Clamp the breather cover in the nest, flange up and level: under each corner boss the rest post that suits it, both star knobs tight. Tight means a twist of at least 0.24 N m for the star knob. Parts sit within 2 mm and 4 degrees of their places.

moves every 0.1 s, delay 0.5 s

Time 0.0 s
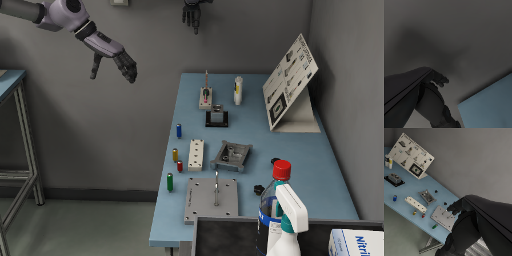C528 R442631574500600500600500495096t515488623i526605624m505606625r484606622l460602603e346555544 L502658782502600500501500400096t515512623i526395624m505394625r484394622l460398603e419597758

hold
R498503497498499501500t500503501i500497501m500496500r500496500l501497501e495508503 L496504498
R495508493496496502500t500507501i499493501m500493500r501493500l501495503e491516506 L490511495500501502500
R491514489493493503500t500510501i499490501m500490500r501491500l501493503e487523509 L481521492500502503500
R488520484491491504500t500511500i499490500m500490500r501490500l501495503e485527512 L474528488499503503500
R484525484490488506500t500510500i499491500m500489500r501490500l501495502 L466534485499503504500
R483527487490486507500t500506500i499491500m500489500r501490500l501494502 L464533484499503504500
R484528491491486507500t500505500i500496500m500495500r500495500l502492502 L464531485499503504500
R485527497493485506500t500505500i500497500m500497500r500496500 L464528487499502504500
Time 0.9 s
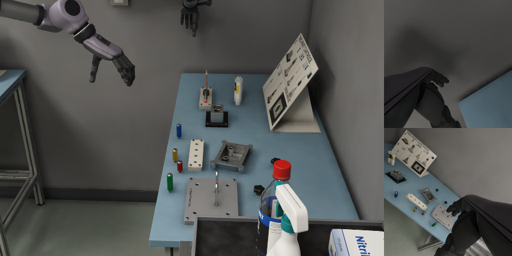C528 R439635570497600492600503502084t515497624i525596626m505597625r485597622l462596606e342561546 L497664779499600500499500400096t515512623i526395624m505394625r484394622l460398603e416600758

R485527502494483506500t500506500i500499500 L470522488499502503500
R486527506496483506500t500514500i500494500m500496500 L480514491499501502500
R489526510497483506500t500501500i500501500m500499500 L489508496
R491525512498483505500t500496500i500501500
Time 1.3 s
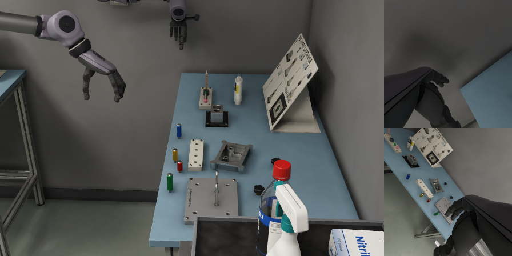C528 R432647564490597477597515522066t515506624i524587626m505586625r486587622l463587609e336575553 L481678772493600499495498400096t515512623i526395624m505394625r484394622l460398603e404609755

R491524516499482504500
R492523519500482503500
R495521521501482502500i500499500
R497520523502482501500
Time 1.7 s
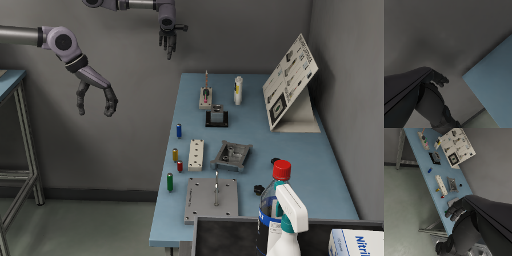C528 R426657566489595470588524542053t515515625i524583626m505584625r486585622l464586609e332588564 L473684769491600498494497400096t515512623i526395624m505394625r484394622l460398603e396613754

R498518525503482500500
R498517526503482500500
R500516528503482499500
R502514530504482498500
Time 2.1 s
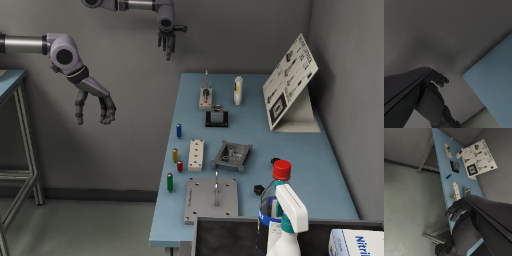C528 R423669576494594467570527566061t515509624i524585626m505585625r486585622l464586609e332599575 L472684769490600498494497400096t515512623i526395624m505394625r484394622l460398603e396613754

R503512530504483497500
R503511530505483496500
R504510532505483495500
R505509533505483494500
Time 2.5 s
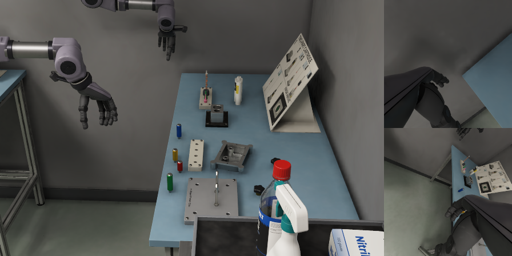C528 R423676586503595470551524582061t515509624i524585626m505585625r486585622l464586609e333607586 L473684769490600498494497400096t515512623i526395624m505394625r484394622l460398603e396613754

R506507533505484494500
R507505533505485493500
R507504534506485493500
R507504534506485493500
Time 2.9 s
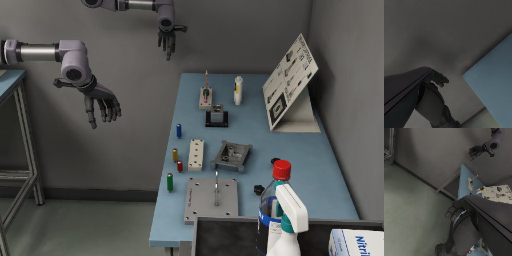C528 R425681600516597479529516594061t515509624i524585626m505585625r486585622l464586609e335613596 L473684769490600498494497400096t515512623i526395624m505394625r484394622l460398603e396613754

R507513529505486493500
R506527524504489494500
R503530515503494496500
R501524506501498499500
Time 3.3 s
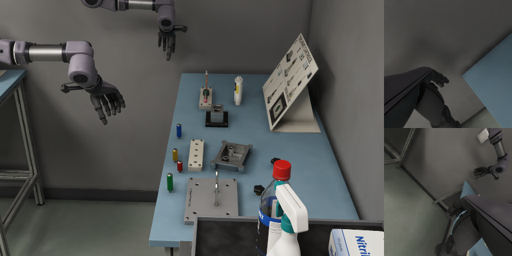C528 R428683616529595493506506600061t515509624i524585626m505585625r486585622l464586609e339617607 L473684769490600498494497400096t515512623i526395624m505394625r484394622l460398603e396613754

R500515500
R500506500500500500500
hold
hold
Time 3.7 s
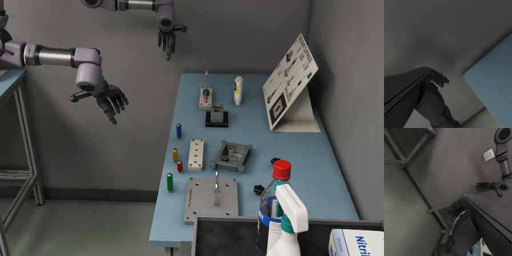C528 R431693627538592504490500599061t515509624i524585626m505585625r486585622l464586609e344619615 L473684769490600498494497400096t515512623i526395624m505394625r484394622l460398603e396613754

hold
B501497502
B504490507
L500500499 B508480513
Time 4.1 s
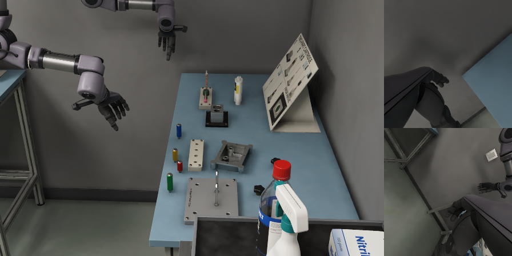C528 R431696627538592504489500599061t515509624i524585626m505585625r486585622l464586609e346620615 L473684769490600497494497400096t515512623i526395624m505394625r484394622l460398603e396613754

B511469519
B515460525
B518454530
B520448534
B522443536
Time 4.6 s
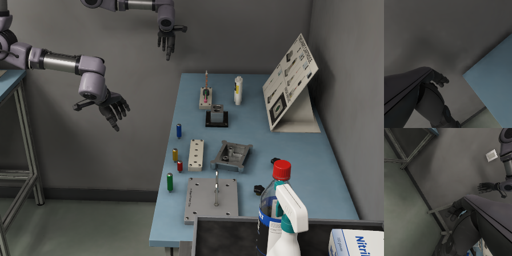C528 R434697624538592505487500599061t515509624i524585626m505585625r486585622l464586609e349620611 L472684766491600497496497400096t515512623i526395624m505394625r484394622l460398603e396613751

B524439539
R501499498 B524440539
B523441539
B522443537
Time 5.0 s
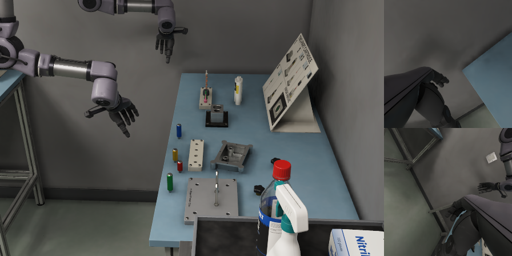C528 R447697611537592509477500597061t515509624i524585626m505585625r486585622l464586609e362620591 L471684756491600496506497400096t515512623i526395624m505394625r484394622l460398603e396613734

B521446535
B519451531
B516459527
B512468521
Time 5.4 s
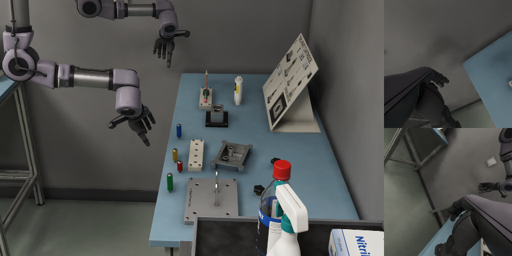C528 R465696595536592513466500594061t515509624i524585626m505585625r486585622l464586609e383620566 L471684743491600495518497402096t515512623i526395624m505394625r484394622l460398603e399613712

B509477515
B505487508
hold
hold
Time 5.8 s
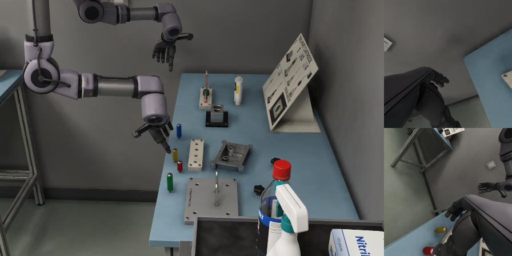C528 R480696585534592516457500590061t515509624i524585626m505585625r486585622l464586609e402620548 L473684733492600494527497404096t515512623i526395624m505394625r484394622l460398603e404613695

hold
hold
hold
hold
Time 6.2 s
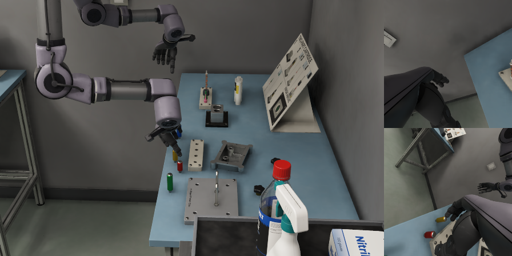C528 R483696583534592517455500590061t515509624i524585626m505585625r486585622l464586609e408620543 L473684731492600494529497404096t515512623i526395624m505394625r484394622l460398603e406613690

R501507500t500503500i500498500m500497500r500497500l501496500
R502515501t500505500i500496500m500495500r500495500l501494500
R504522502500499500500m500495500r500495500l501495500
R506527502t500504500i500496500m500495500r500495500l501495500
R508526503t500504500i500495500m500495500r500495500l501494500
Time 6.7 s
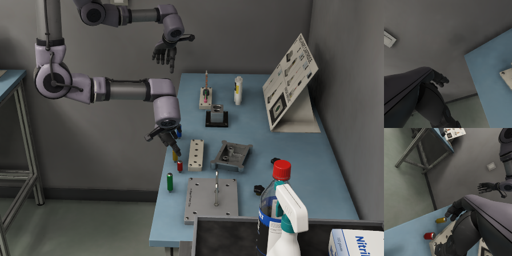C528 R483696584534592517455500590061t515509624i524585626m505585625r486585622l464586609e408620543 L473684731492600494529497404096t515512623i526395624m505394625r484394622l460398603e406613690

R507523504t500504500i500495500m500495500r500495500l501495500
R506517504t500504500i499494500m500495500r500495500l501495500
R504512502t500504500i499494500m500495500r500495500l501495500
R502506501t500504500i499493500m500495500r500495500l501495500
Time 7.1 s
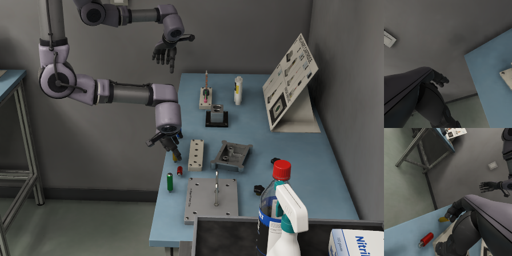C528 R484704584534593517455500589052t515513624i524581626m505580625r486580622l465580609e414621546 L473684731492600494529497404096t515512623i526395624m505394625r484394622l460398603e406613690

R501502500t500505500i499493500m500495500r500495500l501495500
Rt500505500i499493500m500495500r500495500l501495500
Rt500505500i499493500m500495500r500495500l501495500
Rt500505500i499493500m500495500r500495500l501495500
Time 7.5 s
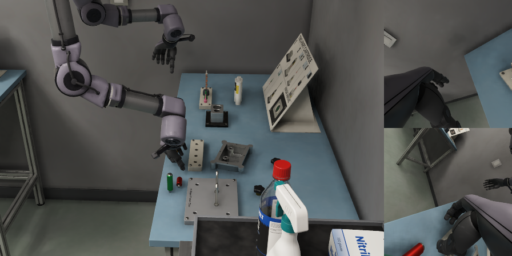C528 R487713586534592518455500589041t515518625i523574626m505573625r487574622l467573609e421621550 L473684731492600494529497404096t515512623i526395624m505394625r484394622l460398603e406613690

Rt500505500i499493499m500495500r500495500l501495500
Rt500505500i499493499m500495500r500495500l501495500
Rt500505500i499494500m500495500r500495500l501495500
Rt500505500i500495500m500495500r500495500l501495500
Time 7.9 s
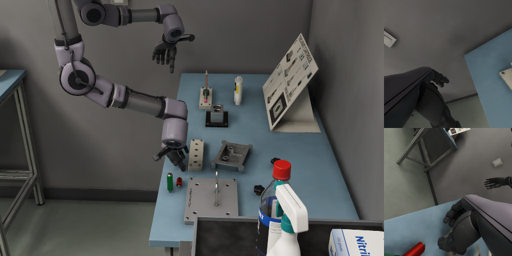C528 R488714586534593517455500589026t515524625i522564626m505566625r487567622l468565609e422621550 L473684731492600494529497404096t515512623i526395624m505394625r484394622l460398603e406613690

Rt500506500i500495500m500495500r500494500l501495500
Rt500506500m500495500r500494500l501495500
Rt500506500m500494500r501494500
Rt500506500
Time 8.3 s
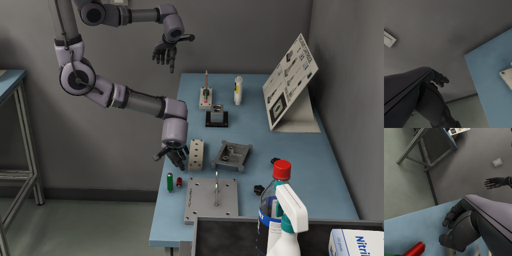C528 R488714586534593517455500589012t515530625i521556626m505560625r488560622l469559609e422621550 L473684731492600494529497404096t515512623i526395624m505394625r484394622l460398603e406613690

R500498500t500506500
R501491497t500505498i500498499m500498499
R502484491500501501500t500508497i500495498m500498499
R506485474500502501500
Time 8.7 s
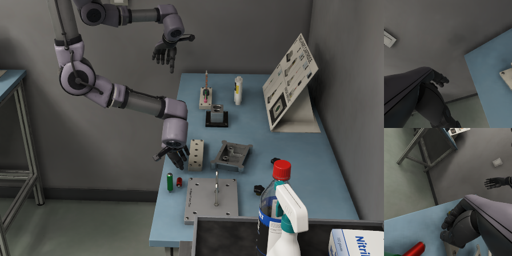C528 R488714586534593517455500589000t515537625i521551626m505553626r489553622l471553609e422621550 L473684731492600494529497404096t515512623i526395624m505394625r484394622l460398603e406613690

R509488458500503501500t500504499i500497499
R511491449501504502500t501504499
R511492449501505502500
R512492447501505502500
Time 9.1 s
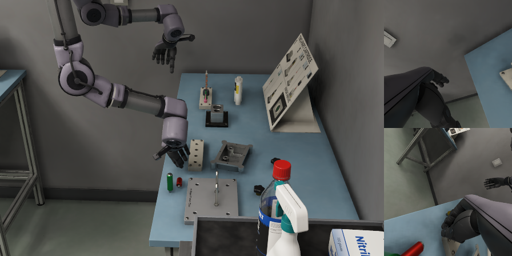C528 R488711584533593517455500589000t515541624i521551626m505550625r489551622l471552609e420621548 L473684731492600494529497404096t515512623i526395624m505394625r484394622l460398603e406613690

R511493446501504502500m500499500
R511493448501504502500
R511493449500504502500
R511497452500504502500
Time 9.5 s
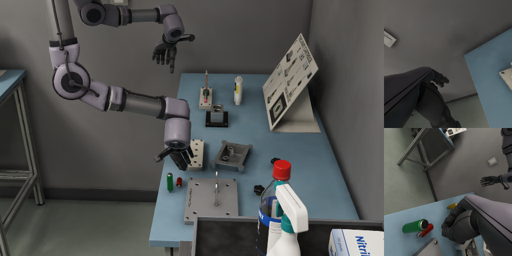C528 R493706564532593516461498592000t515541624i521551626m505550625r489551622l471552609e422617532 L473684731492600494529497404096t515512623i526395624m505394625r484394622l460398603e406613690

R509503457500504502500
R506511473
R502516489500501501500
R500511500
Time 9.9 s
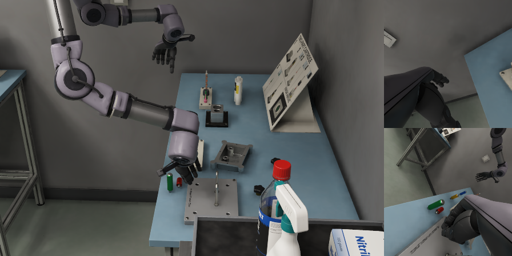C528 R497703543530594515466496594000t515541624i521551626m505550625r489551622l471552609e430610519 L473684731492600494529497404096t515512623i526395624m505394625r484394622l460398603e406613690

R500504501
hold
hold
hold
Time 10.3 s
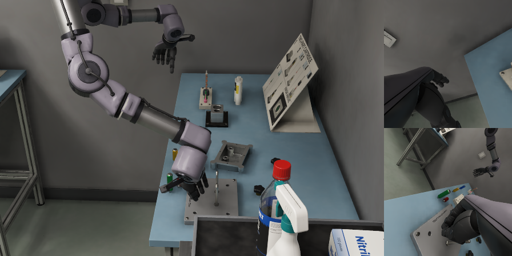C528 R500706527529595514470495595000t515541624i521551626m505550626r489551622l471552609e442607519 L473684731492600494529497404096t515512623i526395624m505394625r484394622l460398603e406613690

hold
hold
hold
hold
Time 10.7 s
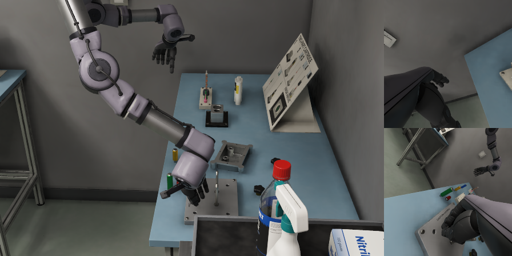C528 R500708528528595514471495595000t515541624i521551626m505550626r489551622l471552609e443607520 L473684731492600494529497404096t515512623i526395624m505394625r484394622l460398603e406613690

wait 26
Rt501504499i500498499
Rt500496501i501508502m500498498r500498498
Rt499478503i502525504m500489480r501489488l501493496
Rt499467503i504540502m500489462r501483467l503482482
Rt501462500i504539498m500497460r500491454l503482463
Rt501468496m500505473r499501463l500494458
Rt500479495i501514496l499503474
Rt500489497m500502495r500502495
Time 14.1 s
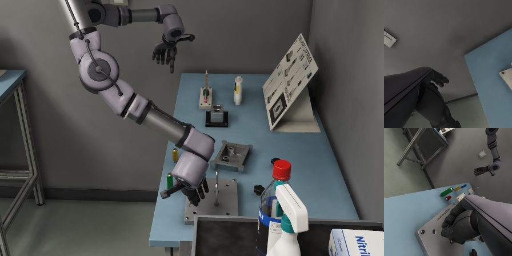C528 R500708528528595514471495595012t514528627i522569629m505540611r490542613l472547606e443607520 L473684731492600494529497404096t515512623i526395624m505394625r484394622l460398603e406613690

Rm500501498r500502497l500502497
hold
hold
hold
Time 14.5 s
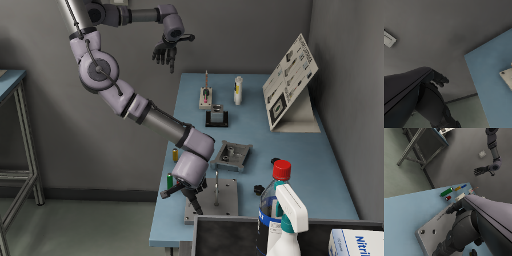C528 R500708528528595514471495595065t515491624i525600626m505543576r489538569l473536562e443607520 L473684731492600494529497404096t515512623i526395624m505394625r484394622l460398603e406613690

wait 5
R499500508500502502500t500505501i500502499
R498499517499505504500t500509502i500498500
R496499528499508506500t500511501i500495499
R495498536498511507500t500511500i500494499
R495498542498512508500t500510500
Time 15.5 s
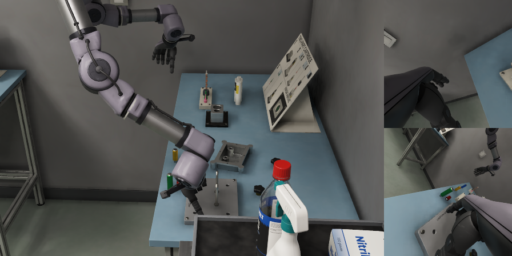C528 R500708528528595514471495596069t515488623i525600626m505544574r489540566l473537560e443607520 L473684731492600494529497404096t515512623i526395624m505394625r484394622l460398603e406613690

R494498544498513509500t500510500i500494499
R495497544498513510500t499510500i499492500
R494497543498513509500t500511500i499490500
R495498540498512508500t500510500i499490500
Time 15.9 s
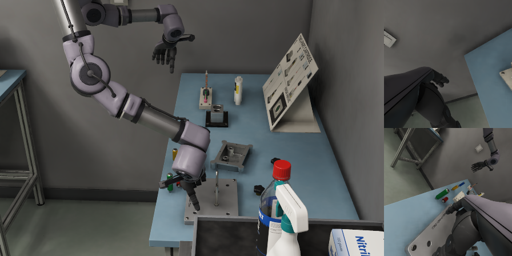C528 R499707539522597509482495598053t515500625i525593626m505544574r489540566l473537560e434611522 L473684731492600494529497404096t515512623i526395624m505394625r484394622l460398603e406613690

R495500535499510508500t500508500i499490500
R498504524499507505500t500507500i499490500
R499507513499504502500t500507500i499489500
R499506504t500509500i499489500
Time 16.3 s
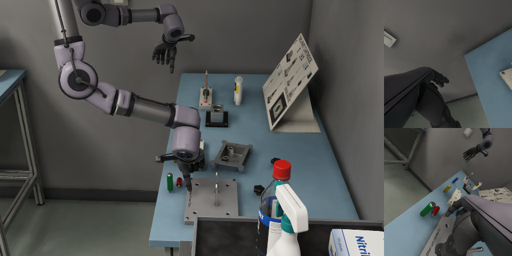C528 R496706558509600502502497600036t515513625i524584626m505544574r489540566l473537560e426616531 L473684731492600494529497404096t515512623i526395624m505394625r484394622l460398603e406613690

Rt500510500i500494500
Rt500504500i500494500
Rt500504500i500496500
R500501500500500501500t500504498i499493498m500500499r500500499l500500499
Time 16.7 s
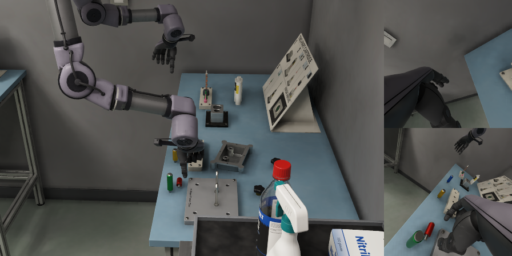C528 R494708569501600500514500599017t515524625i522569626m505544574r489540566l473537560e424619540 L473684731492600494529497404096t515512623i526395624m505394625r484394622l460398603e406613690

R500506500t500502499i500498499m500500499
R500512501m500500501
R500516501t500499501i500502501m500500501
R501516500r500500501l500500501
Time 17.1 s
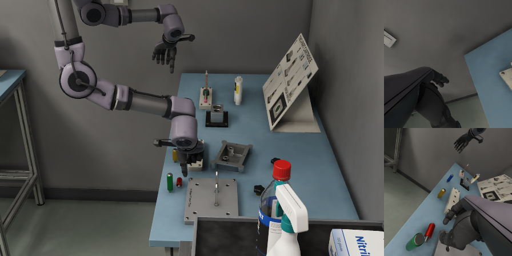C528 R494708569501600500514500599007t515531625i522562626m505544574r489540566l473537560e424619540 L473684731492600494529497404096t515512623i526395624m505394625r484394622l460398603e406613690

R499515500
R498512500
R494507500
R492502500
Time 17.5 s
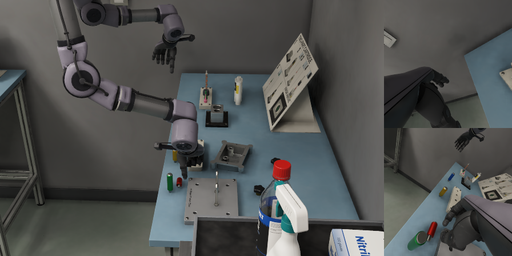C528 R494713569500600500514500599004t515533624i522560625m505544575r489540566l473537559e428619542 L473684731492600494529497404096t515512623i526395624m505394625r484394622l460398603e406613690

R489500500
R491499501
R494498500
R498497500
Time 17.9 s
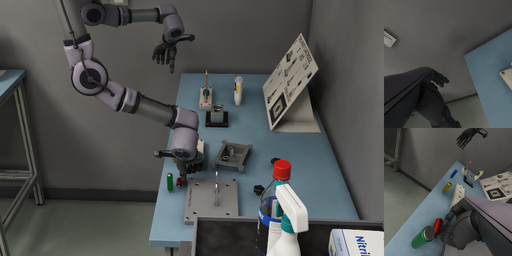C528 R493718569500600500514500599004t515533625i522560626m505544575r489540566l473537560e431619544 L473684731492600494529497404096t515512623i526395624m505394625r484394622l460398603e406613690

hold
hold
hold
R500490500500501499500t500497500i500503500
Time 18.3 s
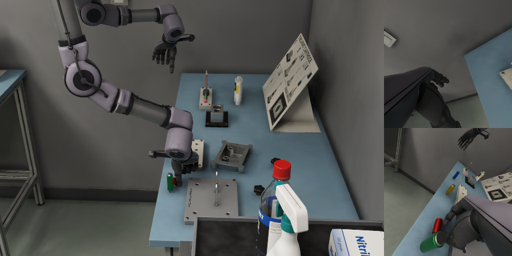C528 R489718569500600500514500599004t515533625i522560626m505544575r489540566l473537560e426619543 L473684731492600494529497404096t515512623i526395624m505394625r484394622l460398603e406613690

R500478500500501497500t500493500i501507500
R498466499499501495500t500490500i501510500
R497456499498502493500t500489500i501511500
R491452495498502489500t500490500i501510500
R484455490498503486500
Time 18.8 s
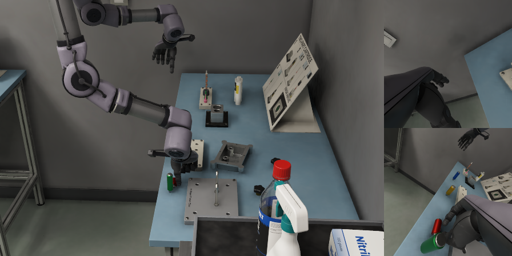C528 R489716569501600500515500599005t515532625i522561626m505544575r489540566l473537560e424619542 L473684731492600494529497404096t515512623i526395624m505394625r484394622l460398603e406613690

R477467485497504485500
R475479483497503486500
R479488485498502488500
R485494489499502492500
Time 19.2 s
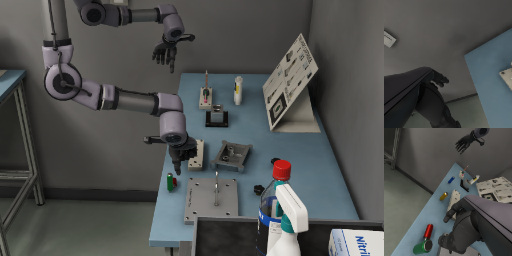C528 R488698568512599497517501599024t515520625i523574626m505544575r489540566l473537560e407618534 L473684731492600494529497404096t515512623i526395624m505394625r484394622l460398603e406613690

R493498495500501496500
hold
hold
hold
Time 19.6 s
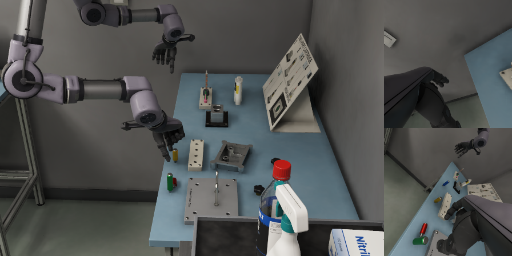C528 R479687561532595492522501598029t515516625i523577626m505544575r489540566l473537560e388610524 L473684731492599494529497404096t515512623i526395624m505394625r484394622l460398603e406613690

R499500500
hold
Rt500499500i500502500
Rt500493501i501509502m500501511r500499504l500500501
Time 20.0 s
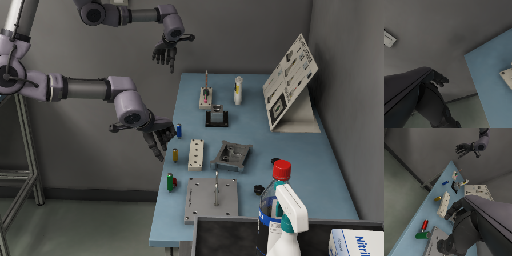C528 R477686560535593492523500597029t515516625i523577626m505544575r489540566l473537560e385609523 L473684731492600494529497404096t515512623i526395624m505394625r484394622l460398603e406613690

Rt500483501i501515502m500509532r500501524l501498514
Rt500476499i502522499m500538546r499527550l499511538
Rt500480498i502519497m500559536r496555549l492543545
Rt500488497m500550515r495562526l487562526
Rl490547505
Rm500509499r498517497l495524494
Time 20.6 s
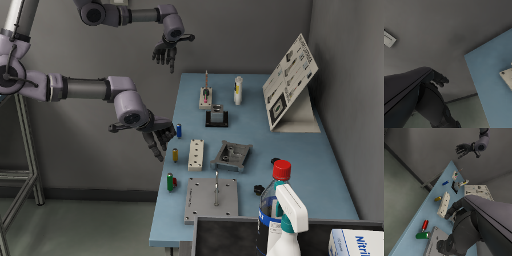C528 R477686560535593492523500597042t515508626i524587628m505544590r489538575l473536564e385609523 L473684731492600494529497404096t515512623i526395624m505394625r484394622l460398603e406613690

Rl498509496
hold
hold
hold
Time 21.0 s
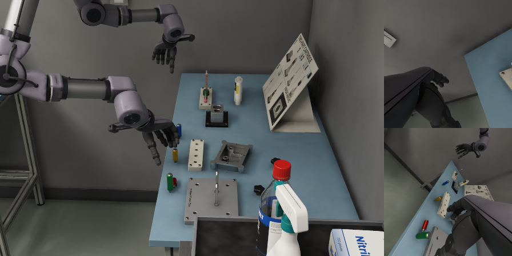C528 R477686560535593492523500597096t515489623i526605625m505601626r485597624l463588609e385609523 L473684731492600494529497404096t515512623i526395624m505394625r484394622l460398603e406613690

hold
hold
hold
hold
